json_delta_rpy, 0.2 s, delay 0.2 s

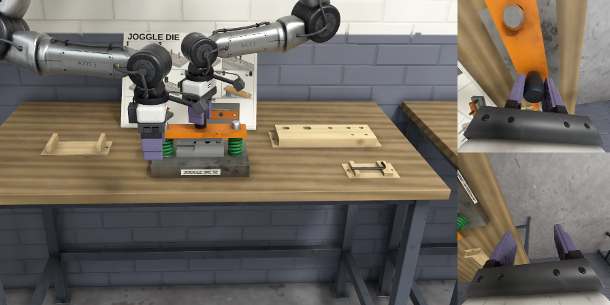R 222 -128 173, 1 0 -100, 96 -28 1, 68. L 16 30 142, 0 0 -100, 75 -66 0, 31. Base. Camera 1181 -300 636, -85 30 -44, 32 95 2

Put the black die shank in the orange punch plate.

{"left": {"position": {"x": -0.4, "y": 0.6, "z": -0.1}, "rotation": {"roll": -0.2, "pitch": -0.2, "yaw": -23.6}, "grip": 0.00}}
